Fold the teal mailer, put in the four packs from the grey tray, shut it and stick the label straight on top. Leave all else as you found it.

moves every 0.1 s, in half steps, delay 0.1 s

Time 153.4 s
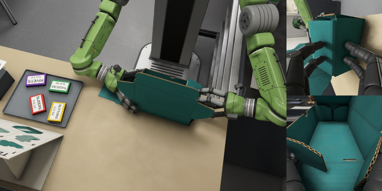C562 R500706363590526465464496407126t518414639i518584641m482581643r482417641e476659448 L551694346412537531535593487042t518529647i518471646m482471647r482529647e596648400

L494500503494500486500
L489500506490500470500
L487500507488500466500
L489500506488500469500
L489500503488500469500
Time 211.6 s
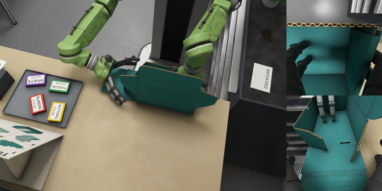C562 R490704373587542474472500404126t519406633i518594633m482594634r482407634e474655451 L543707363501600491596496473103t518558647i518439647m482442647r482558647e578654435

Li500502501
L501516504503502491500
L501516499506502491500i500503501
L501514496507502490500
R500500500 L500514494507502490500
L500512494i500504501
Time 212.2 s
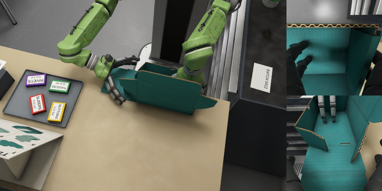C562 R490704373587542474472500404126t519406633i518594633m482594634r482407634e474655451 L542708363503600496596496472103t518558647i518439646m482442647r482558647e577652432

Li500505501
Li500506501
hold
R499498501500500503500t500502502i500497502m500498501r500503502 Li500507501
R487494504503500511500t500507506i500491506m500492505r500509506
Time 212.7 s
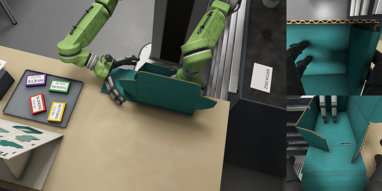C562 R489704373587542474472500404126t519406633i518594633m482594634r482407634e474655451 L542708362503600498595496470103t518558647i518439646m482442646r482558647e576652430

R475490509506500520500t500511509i500488509m500488508r500512509 Li500508502
R469488509507498524500t500512508i500489508m500489508r500512508 Lm500500501
R469486509509498525500t500512508i500487508m500488508r500512508 Li500508502
R468486507509498525500t500510505i500486505m500488506r500513505
R470490507506498525500t500508503i500486503m500486504r500513503 Li500509502
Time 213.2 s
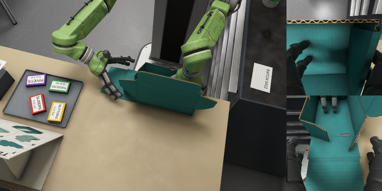C562 R482701375577560477472500404126t519422645i518578644m482579644r482422645e475653453 L542708362503600498595496471102t518558647i518440646m482442646r482558647e576652430

R483494503506498523500t500508501i500490501m500488502r500511501
R500498497507500521500i500490500m500489500r500512500 Li500510502m500500501
R506500494506500523500t500504500i500488500m500489500r500511500
R504500493504500521500t500506500i500488500m500489500r500511500 Li500510501
R506502494506500520500t500510500i500488500m500489500r500511500
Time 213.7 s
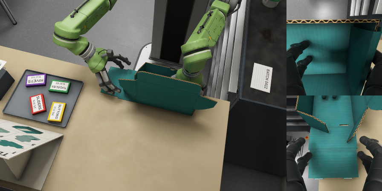C562 R479701375563576482473499404109t519433647i518558646m482559647r482442647e477651453 L542708362503600498596496471102t518558647i518441647m482442647r482558647e576652430

R507502493506500520500t500510500i500488500m500489500r500511500 Li500510501
R504502493506500520500t500509500i500488500m500489500r500511500
R506502494506500520500t500509500i500488500m500489500r500512500
R506500494504500521500t500509500i500495500m500489500r500505500
R508502494506500520500t500510500i500495500m500495500r500505500
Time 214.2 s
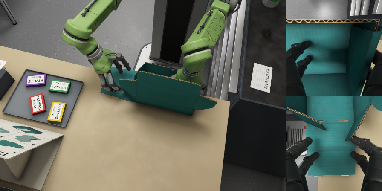C562 R479702374547587486473499404076t519449647i518541646m482543647r482459647e480650453 L542708362503600497596496471099t518558647i518443646m482442647r482558647e576652430

R523504491504500513500t500510500i500496500m500496500r500504500
R538506487t500510500
R547506495t500499499i500495499m500494499r500505499 Li500507502
R550502501t500505499i500484497m500483497r500516497
R552500498t500513498i500474494m500473493r500526493
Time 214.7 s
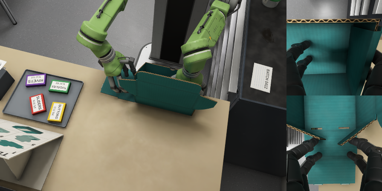C562 R487703372540591488473499404060t519459647i518535646m482535646r482465646e484651452 L542708362503600497596496471099t518558647i518443647m482442647r482558647e576652430

R552500495i500483497m500485497r500515497
R544498493t500508499i500499501m500502501r500499501
R534498491t500499500i500510503m500512503r500489503
R530498493t500496501i500512503m500512503r500488503 Li500506501m500500499
R527498493t500495501i500510502m500509502r500491502
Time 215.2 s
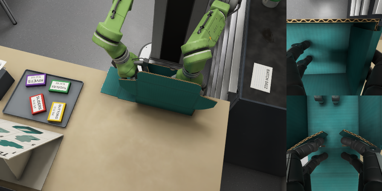C562 R499703371540591488473499404035t518472645i518523645m482524645r482476645e488651453 L542708362503600498596496471099t518558647i518443647m482442647r482558647e576652430

R523498494t500496501i500507501m500506501r500493501
R520498494t500496501i500506501m500505501
R518498496r500497500
R516500496i500504500m500503500r500497500 Lm500500501
Rt500498500 Li500506502
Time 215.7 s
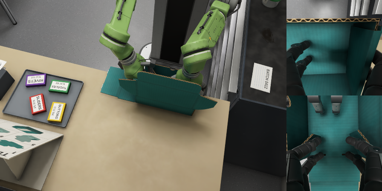C562 R504702369540591488473499404049t518466647i518532646m482533647r482467646e490651452 L542708362504600498596496471100t518558647i518443646m482442646r482558647e575652430

R504500499 Li500505502
Ri500502500m500501500
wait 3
Ri500502500m500501500r500499500 Lm500501501
hold
hold
Rt500498500i500503500m500502500r500498500 L503514503m500502500
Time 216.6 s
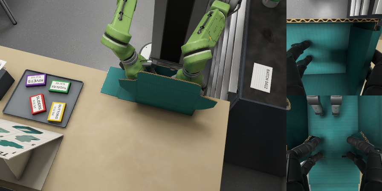C562 R505702369541591488473499404052t518465646i518534646m482535646r482465646e490651452 L542708362503600498596496471100t518558647i518442647m482441647r482558647e576652430

Rt500492501i500509501m500508501r500492501
Rt500485501i500516501m500514501r500486501
Rt500485500i500516500m500514500r500485500
Rt500488499i500514499
R500500500t500491499i500510499 Li500504501
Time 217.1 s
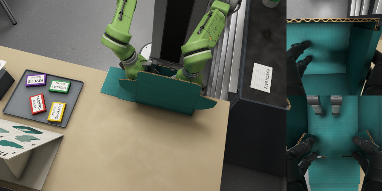C562 R505702369540591488473499404080t518451647i518547647m482549647r482451647e490651452 L542708362503600498596496471099t518558647i518443647m482442647r482558647e576652430

Rt500494499i500510499
Rt500496499m500501500
Ri500509498
Rt500499500i500509498
Li500504502
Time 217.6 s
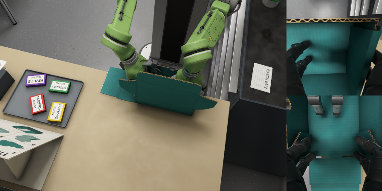C562 R505703369540591488473499404089t518445646i518551647m482551647r482448646e490651452 L542708362503600498596496471100t518558647i518442646m482442646r482558647e575652430

Rt500501500
R482492502i500509498
R448480510t500501500
R421470518
R413462523t500501500i500505499
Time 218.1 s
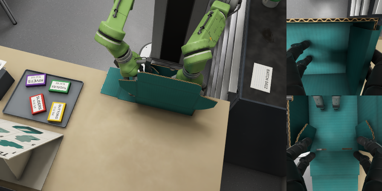C562 R498700370541591488473499404093t518447646i518556646m482551647r482448646e489650453 L542708362503600498596496471100t518558647i518442647m482442647r482558647e575652430

R421464526496492499500i500501500
R439474525489480500500i500497501 Lm500502500
R458484523486472500500i500494502
R473492519483468500500i500494501 Li500504501
R482494516482468499500 Lm500499500
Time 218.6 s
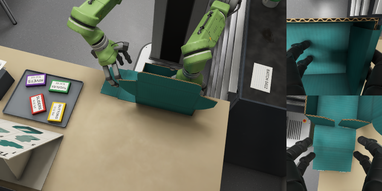C562 R481693377543589486488490401091t518448646i518555646m482551647r482448646e483647455 L542708362503600498596496471100t518558647i518442647m482443647r482558647e575652430

R485496516482468499500
R485498516482468499500
R485498516483470497500
R485498516484470499500 Lm500498500
R487500516483470500500
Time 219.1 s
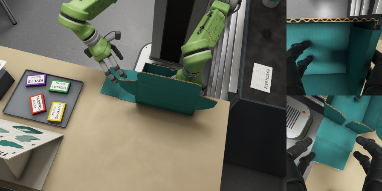C562 R477692381549586484517473405089t518447646i518552646m482551647r482448646e481649458 L542708362503600498596496471100t518558647i518442646m482443646r482558647e576652430

R492502517480468500500 Li500504501
R496502521482468502500
R503504523480470503500 Lm500497500
R506506523480472503500
R510510527480472503500
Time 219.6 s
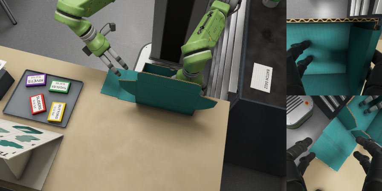C562 R476693386553583483544457421089t518447646i518552646m482551647r482448646e481651461 L542708362503600498596496471100t518558647i518442646m482443646r482558647e576652430

R512510528479470504500 Li500504502
R513510527479470504500
R513512527479472504500 Lm500497501
R513512530479472504500
R513512530480472503500 Lm500498500
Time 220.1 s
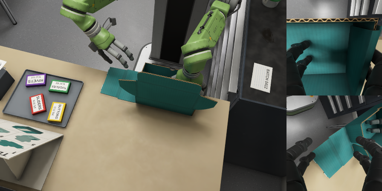C562 R479695394554582481564445446089t518447646i518552646m482551647r482448646e485656469 L542708362503600498596496471100t518558647i518442647m482442647r482558647e576652430

R513512527480470503500
R514510525479470504500 Li500504501
R511508520484478504500
hold
hold
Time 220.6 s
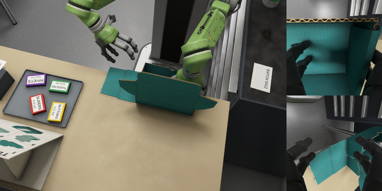C562 R482698400555581480576441473089t518447646i518552646m482551647r482448646e489659476 L542708362503600498596496471100t518558647i518442647m482442647r482558647e576652430

R500500500500500500500
R500500500
Li500504501
R501512499t500505500i500494500m500495499r500506500
R504538499t500511500i500488500m500489499r500512500
R504558499t500511500i500487500m500488500r500513500 Lm500499500
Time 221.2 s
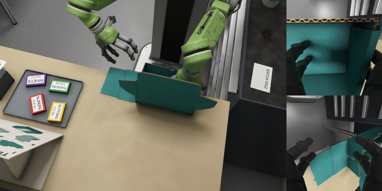C562 R482700400555581480576441473083t518450646i518549646m482549646r482451646e490660476 L542708362503600498596496471100t518558647i518442647m482441647r482558647e576652430

R504562499t500508500i500488500m500487500r500513500
R501546490499500499500t500505500i500495500m500495500r500505500
R495520470497500494500i500495500m500495500r500505500
R504496462497500489500t500504500i500496500m500496500r500503500 Lm500499499
R522478466494500483500t500504500r500503500
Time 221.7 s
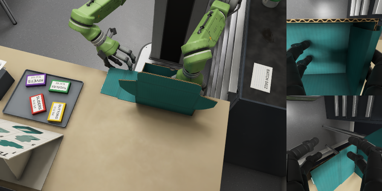C562 R482711396559578480574438474058t518462646i518536646m482536646r482464646e488665474 L542708362503600498596496471100t518558647i518442647m482442647r482558647e576652430

R539468471493500485500t500505500r500499500
R554468477494500489500t500504500i500493499m500493499r500509499
R556466480497498494500t500503500i500492499m500493499r500512499 Li500499501m500501501
R549456478499496499500m500494499 Li500498501
R542452480501494501500t500499501i500504501m500504501r500499501 Li500497501
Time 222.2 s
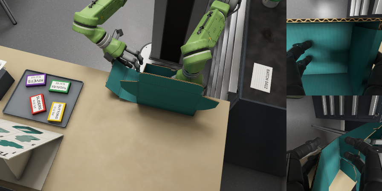C562 R493702389566572477568430477044t518468646i518528646m482528645r482470646e488663471 L542708362504600498596496471096t518558647i518446647m482441646r482559646e575652430

R542454485501494504500r500496501 Li500497501m500501500
R544460487501494504500t500499500m500506501r500497501 Li500497501r500499500
R548468485501492504500i500514503 Li500495501
R537480488501494504500i500505501r500504500 Li500494500
R518490493i500501500r500505500 Li500493500r500498501
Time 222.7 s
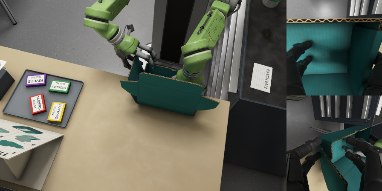C562 R504692385564575482572434480050t518467646i518533647m482533646r482462647e489660468 L542708361504600498596496471096t518558647i518446647m482442647r482558646e575652430

R484490502497498494500r500507499 Li500493500
R441484509493500482500r500508499 Li500493500
R410486509493500476500r500507499 Li500492500
R398494501496500479500
R395502495496500484500 Li500491500
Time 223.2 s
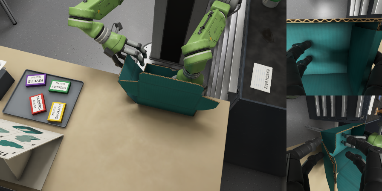C562 R489689385574565480562424483051t518467646i518533647m482533646r482469646e483657463 L543708361504600498596496471097t518558647i518445647m482442647r482558647e575652430

R395506492496500487500r500499500
R397510500498500490500r500497500 Li500490500
R401516512499500493500 Lr500500499
R424532518497500494500 Li500489499r500500499
R456556513 Li500488499
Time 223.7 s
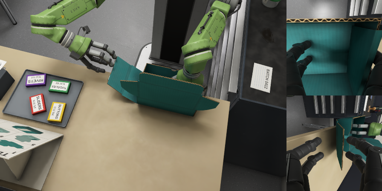C562 R464693386580556478554417486051t518467646i518533647m482533646r482467646e467652455 L542707361504600498596496471098t518558647i518445647m482442647r482557646e576652430

R483554506500500500500 Lr500501500
R496528501 Li500490499
hold
Li500496499
Li500497499
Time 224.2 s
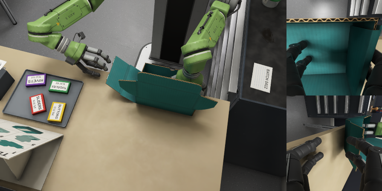C562 R461700387580555478554417486051t518467646i518533647m482533646r482467646e465654454 L542708362504600498596496471105t518558647i518437646m482441646r482558646e576652430

R518500496t500501500i500499500 Li500498500
R547502484500500497500t500507499i500489498m500489498r500511498 Li500499500m500502501
R565504474t500502500i500498500m500498500r500502500 Li500500501
R572506470499500493500t500505499i500493499m500493499r500507499 Li500501500
R570506468497500492500t500500501i500502501m500502501r500498501
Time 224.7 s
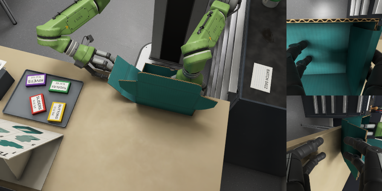C562 R473701382582553478551415486041t518471646i518528646m482528646r482472646e471657454 L542708362504600497596496471105t518558647i518437646m482441646r482558646e576652430

R566504467497500489500 Li500502501
R559496466497500489500r500498501 Li500503501
R553490468496500487500i500501500 Li500504501m500502501
R546482476496500490500 Li500505501
R542478485497502494500 Li500505501
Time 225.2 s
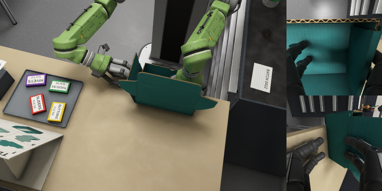C562 R488700374586545477543411488041t518471647i518528647m482528646r482471647e474659452 L542708362503600497596496471104t518558647i518438646m482442646r482558646e576652430

R541478490500502500500i500501500 Li500506501
R540480491501500504500
R534486491503500514500i500505501 Li500506501m500499501
R527494493506500525500m500509503 Li500504501
R524498493509500531500i500512504m500512504 Li500502501m500494501
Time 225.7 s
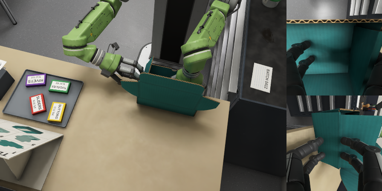C562 R496695371583551477549414487033t518471647i518520644m482520644r482471647e479659454 L542708362504600497596496471098t518558646i518444646m482448647r482560646e576652430

R523502494510500535500i500514504m500514504 Li500500501m500492500r500497501
R524506496510500535500i500515504m500516504 Li500499501m500492500r500496502
R524510496510500535500i500517504m500517504 Li500498501m500491500r500495502
R524512496510500535500i500518505m500518504
R521512496512500537500i500519505m500503501 Lt500498501i500497500m500492499r500494502
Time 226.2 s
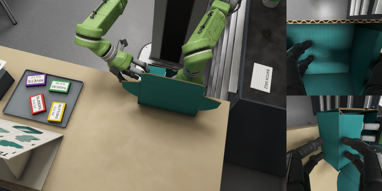C562 R499696370563575483573434481043t518471647i518530647m482534648r482471647e483657453 L542707362503600497596496472098t518559646i518445647m482443648r482561646e576652430

R511508497509500537500i500506501m500494499 Lm500493499r500494502
R507506499509500537500i500501500m500492498 Li500498500
R507510501510500535500i500492498m500491498 Lt500500499i500498500m500496499
R507516501512500537500i500489498m500490499 Lt500499500i500500501m500498500r500497501
R506520500513500538500m500491500 Lt500495500i500507501m500507501r500492501
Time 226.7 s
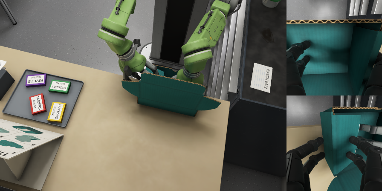C562 R502697369536593489590463477050t518471647i518537648m482534646r482471647e489655451 L543707361504600497596495472098t518557647i518443647m482437647r482559647e576652430

R506522500512500537500i500492499m500491500 Lt500494501i500509501m500511502r500490501
R504518499512502537500i500494499m500493500
R504510499510502535500i500498500
R503508500507500527500
R500504500503500514500i500501500m500499501 Lt500496500i500507501m500506501r500493501
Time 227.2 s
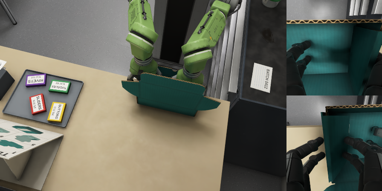C562 R503701369504600499596496474041t518471647i518528646m482525646r482471647e496653446 L543708361504600497596495472096t518556647i518444647m482439647r482557647e576652430

Ri500501500m500501501 Lt500498500i500505501m500505501r500495501
Li500504501m500503501r500496501
Rm500502501 Lt500499500i500503500m500502500r500498500
R500506500 Lt501500500i500501500m500501500r500499500
R500514500m500502500 Lm500499500r500499501
R500520500m500502500 Lt500500501i500500501
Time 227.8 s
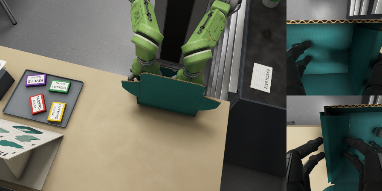C562 R503702369500600499596499474042t518471647i518529647m482527647r482471647e497653445 L543708361504600497596495472096t519556647i518444646m482440647r482558646e576652430

R500522500 Lt499500500
R500516500m500501500 Lr500498501
hold
R499502501 Lt500499500m500500501r500497500
Li500502501m500501501r500495501
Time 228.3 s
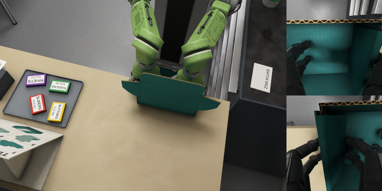C562 R503706369500600499596499474042t518471647i518529647m482530647r482471647e497655445 L543708361504600497596495472097t518557647i518444646m482439647r482560646e576652430

Lt500498501i500503501m500502501r500495501
Lt500498500
Rm500499499 Lr500497501
R499502501
Lm500501500
Rm500499500 Lt500499500i500501500
Ri500499500 Lm500499500r500498501
Lt500500501
R497500503t500503500i500499500m500501500r500503500 Li500500501
R493502501t500506500i500500501r500505500 Lr500498500
